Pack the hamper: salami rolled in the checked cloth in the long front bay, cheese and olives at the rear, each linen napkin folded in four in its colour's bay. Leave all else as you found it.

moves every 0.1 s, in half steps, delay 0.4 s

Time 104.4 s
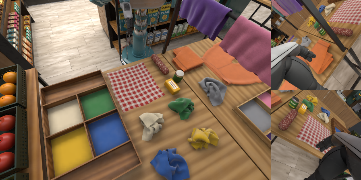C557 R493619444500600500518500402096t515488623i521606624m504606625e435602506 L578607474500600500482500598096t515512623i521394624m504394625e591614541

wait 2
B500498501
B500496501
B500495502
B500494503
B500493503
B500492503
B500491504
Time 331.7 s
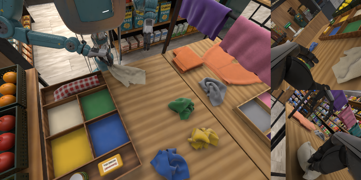C557 R465644386542591496590458492000t510541624i521547624m504552626e353590386 L519620400500596471500529596060t515491624i521416625m504416625e509604504

L494504489502504499500t500498500i500501500m500501500
L491508478504508498500t500492500i500507500m500507500
L484516465508512498500t500498500i500503500m500504500
L482522457510516497500t500493500i500504500
L481524456508516498500t500499500m500502500
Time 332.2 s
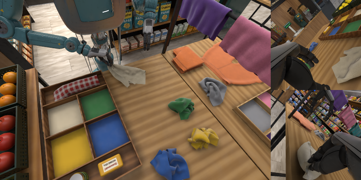C557 R465644386542591496590458492000t510541624i521547624m504552626e353590386 L519620400500596471500529596060t515491624i521416625m504416625e509604504

L481524456509516500500t500496500i500505500m500505500
L481526458511516499500t500496500i500505500
L481528458510516497500i500504500m500504500
L483530459508518498500t500496500i500503500m500501500
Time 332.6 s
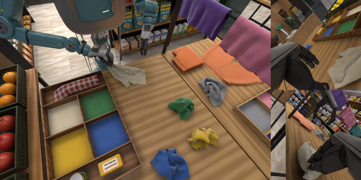C557 R465644386542591496590458492000t510541624i521547624m504552626e353590386 L515624391499597477511523597048t515484624i521421625m504421625e514606492

L484532461509518500500t501487498i500509499m500505499
L486532464511516499500t500499500i500501500m500501500
L488532464510516497500i500498500
L486534464508512498500
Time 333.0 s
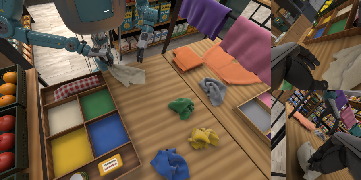C557 R465644386542591496590458492000t510541624i521547624m504552626e353590386 L511631382498599485524515596039t515481624i521427625m504426625e518607481

L488538468506508499500
L489540470505508497500
L491540469505508497500e488500464
L491544471505506497500e488498464
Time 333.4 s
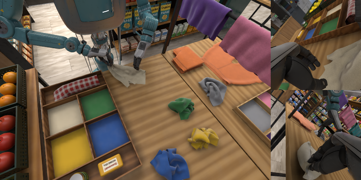C557 R465644386542591496590458492000t510541624i521547624m504552626e353590386 L509637376498600492534508594035t515478624i521428625m504428625e519606472

L491544473505506497500e501492468
L494536480504506498500e508490473
L497526486504504498500e510492481
L498514492
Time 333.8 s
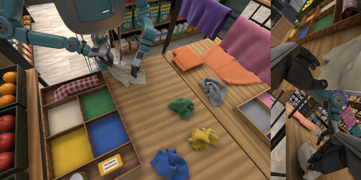C557 R465644386542591497590458492000t510541624i521547624m504552626e353590386 L506647368499600497540503592037t515479624i521427625m504427625e517606462

hold
hold
hold
hold
